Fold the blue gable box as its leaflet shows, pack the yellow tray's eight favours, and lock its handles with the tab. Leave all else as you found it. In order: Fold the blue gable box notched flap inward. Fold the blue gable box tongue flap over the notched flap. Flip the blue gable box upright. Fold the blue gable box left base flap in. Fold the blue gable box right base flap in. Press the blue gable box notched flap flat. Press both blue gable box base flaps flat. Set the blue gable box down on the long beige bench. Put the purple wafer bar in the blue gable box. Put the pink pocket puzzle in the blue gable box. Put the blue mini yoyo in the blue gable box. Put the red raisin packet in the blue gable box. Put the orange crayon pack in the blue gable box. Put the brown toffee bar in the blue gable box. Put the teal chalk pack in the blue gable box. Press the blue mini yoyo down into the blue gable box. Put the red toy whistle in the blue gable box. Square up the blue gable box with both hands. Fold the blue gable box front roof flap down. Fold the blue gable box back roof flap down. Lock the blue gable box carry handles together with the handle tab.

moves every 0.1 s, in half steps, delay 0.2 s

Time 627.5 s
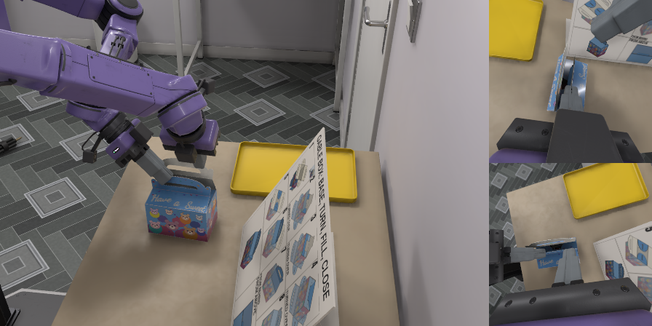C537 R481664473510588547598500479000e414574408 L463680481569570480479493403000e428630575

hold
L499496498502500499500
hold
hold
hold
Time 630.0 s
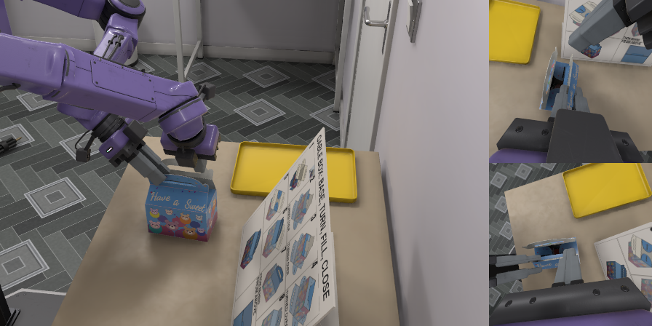C537 R481667473510588547598500479000e415576409 L462676475569570482479495402015e430628568

R500520500 L496496486
R499522498 L495498489
R498522497 L497498492
R498522497
R498522494
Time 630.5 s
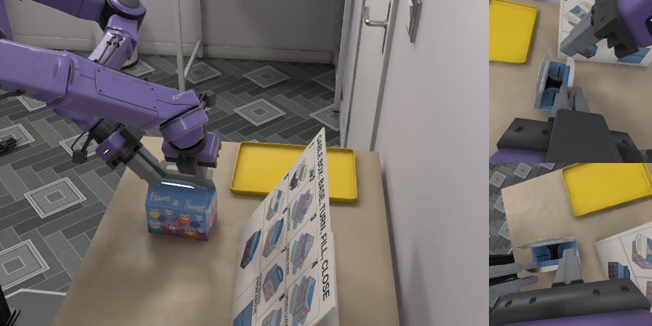C537 R481672473510588547598500479000e416579409 L461675472569570482479495402015e430628565

R500520496
R500514496
R498510497
R499504498
hold
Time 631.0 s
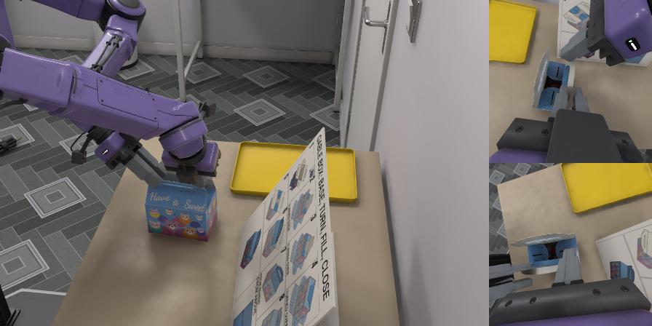C537 R481676472510588547598500479000e417581409 L461675472569570482479495402015e430628565

hold
L493494504
L488486507
L484480512
L485480517500500500504
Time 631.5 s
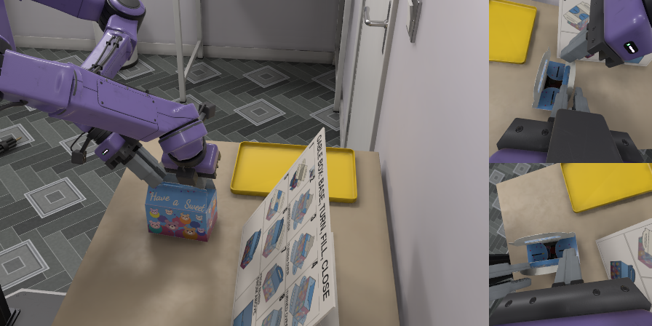C537 R480676472510588547598500479000e416581409 L460674473569570482479495402015e431627566

L489484524498500501500e498498527
L496488531494500502500
L503492543492500503500
L508494550488500503500
L509496551488500503500
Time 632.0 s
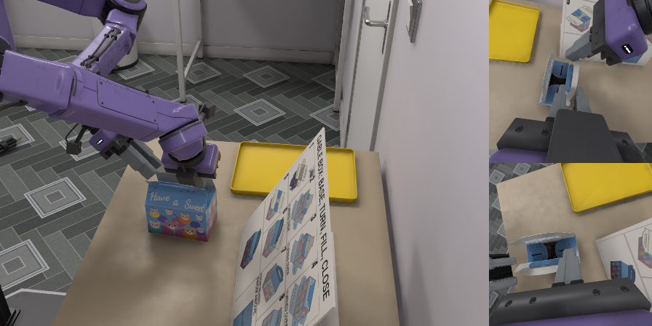C537 R480676472510588547598500479000e416581409 L459671478569570480479493403019e430626572

L510498546489500502503
L512502537492500503500e479508549
L513506528494500502496
L517512515
L519514504
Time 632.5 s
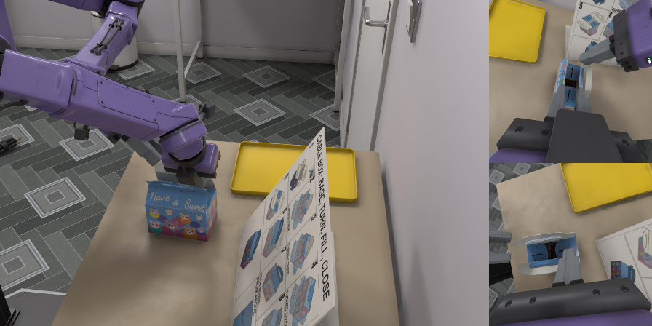C537 R480676472510588547598500479000e416581409 L460671486567570475479486403021e426627584

L519518497
L516516495
hold
L503506498
hold
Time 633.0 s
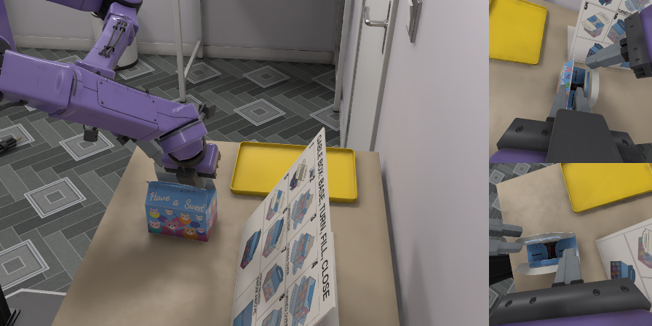C537 R480676472510588547598500479000e416581409 L464674487567569474479485403019e425629584

hold
hold
L500500500498500501491
L500498500497500499482
hold
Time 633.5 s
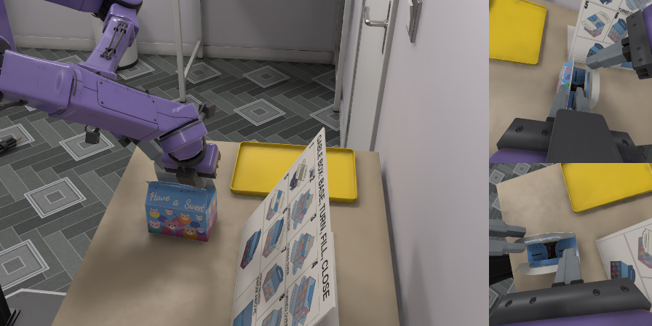C537 R480676472510588547598500479000e416581409 L464674487567569474479485404016e425629584

hold
L500500500
hold
L499502498
L500502496503500501500
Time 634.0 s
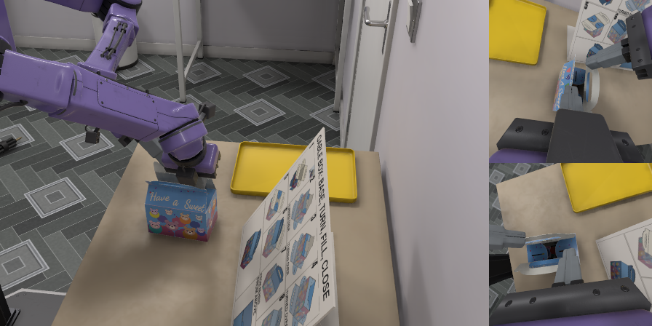C537 R480676472510588547598500479000e416581409 L464674487567569473479484404000e425629585

L497504492
L498504489504500500500
L497506488504500500500
L497506488506500498500
L497508488506500498500
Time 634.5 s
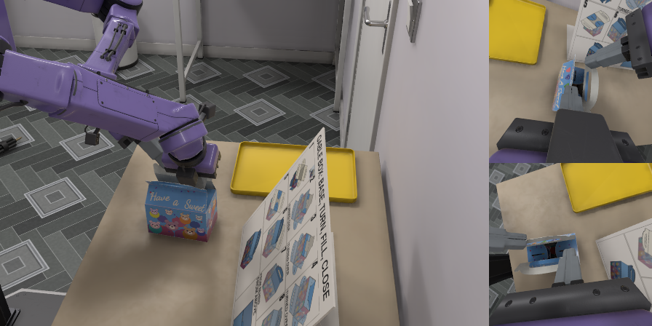C537 R480676472510588547598500479000e416581409 L464675485567570475479485403000e426629582

L497508488506500498500
L497510488506500498500
L497512488506500498500
L498512489506500498500
L498512489508500497500e502508477
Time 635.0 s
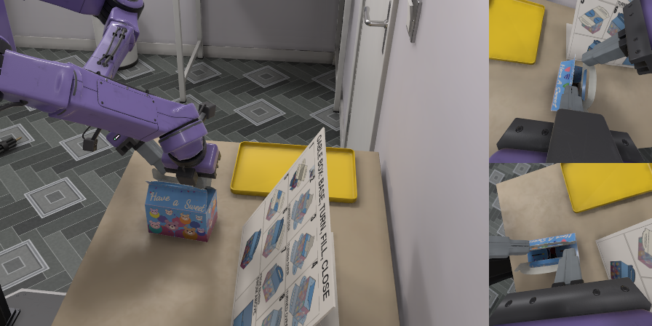C537 R480676472510588547598500479000e416581409 L464677483568570478479490403000e428629578

L496514490508500497500
L496516490508500497500
L497516492506500498500
L497516492506500498500
L498514494506500498500
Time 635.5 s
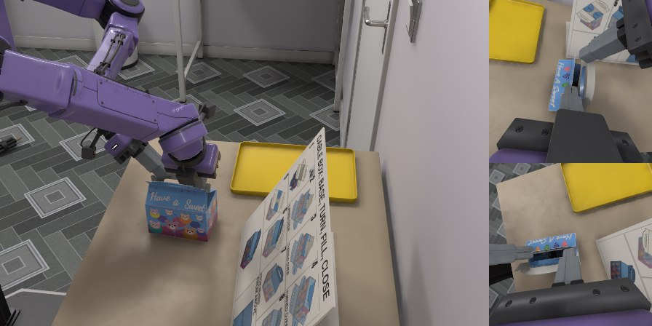C537 R480676472510588547598500479000e416581409 L463680481569570482479496402000e428630574

L500514496506500498500
L500514496506500498500
L501512497
L501510497504500500500
L500508500
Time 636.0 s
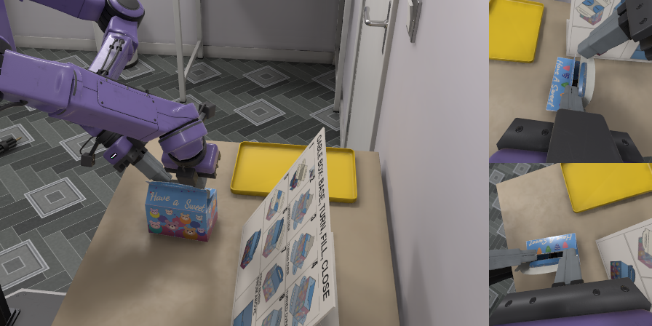C537 R480676472510588547598500479000e416581409 L463682480570570484479500402000e429630571

L500506500
L500504500502500499500
hold
hold
L500502500
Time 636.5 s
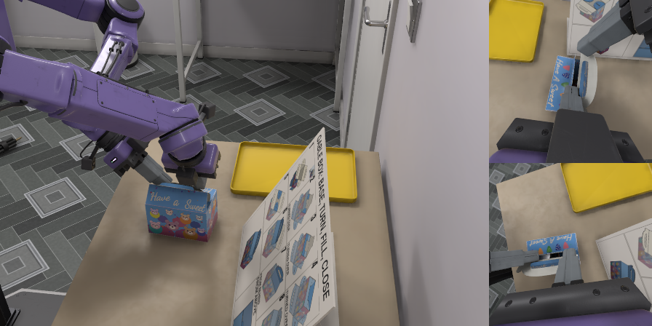C537 R480676472510588547598500479000e416581409 L463684479570570486479501402000e429630570

hold
hold
hold
hold
R500502504
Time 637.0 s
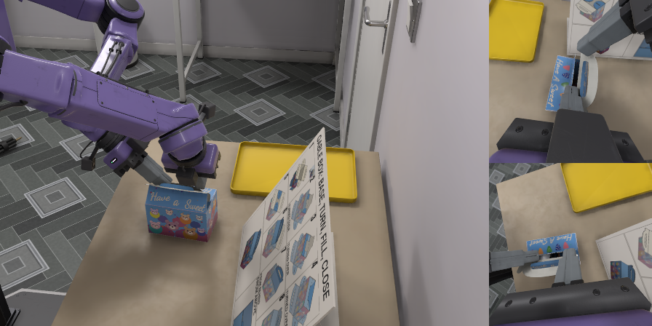C537 R480676472510588547598500479000e416581409 L463684479570570486479501402000e429630570

R502504506
R502508511
R504512514
R504514514
R503514512
